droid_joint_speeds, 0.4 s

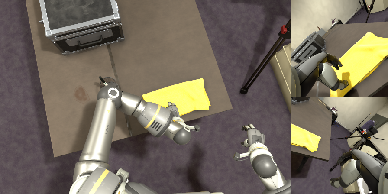R joints 115 66 -86 123 -130 56 -130, 686 -207 189, 3 2 -100, 96 28 4, 44, tips 13 11 104, 20 67 105, 5 68 105, -9 34 55, -18 33 50. L joints 113 27 -104 114 36 -107 135, 643 93 85, 6 6 -100, -71 -70 -8, 38, tips 13 -14 104, 20 -65 105, 5 -65 105, -8 -34 55, -18 -33 50. Torso joints 81. Camera 451 115 1181, 17 11 -98, 50 -87 -1

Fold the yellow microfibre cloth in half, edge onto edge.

[-0.14, -0.59, -0.13, -0.54, -0.10, -0.40, -0.33, 0.48, 0.000, -0.006, 0.000, 0.000, 0.003, 0.000, 0.000, 0.000, 0.000, 0.000, 0.000, 0.000, 0.000, 0.000, 0.000, -0.09, 0.41, -0.21, 0.62, -0.23, -0.21, 0.27, 0.48, 0.000, 0.004, 0.000, 0.000, -0.004, 0.000, 0.000, -0.004, 0.000, 0.000, 0.000, 0.000, 0.000, 0.000, 0.000, 0.001]
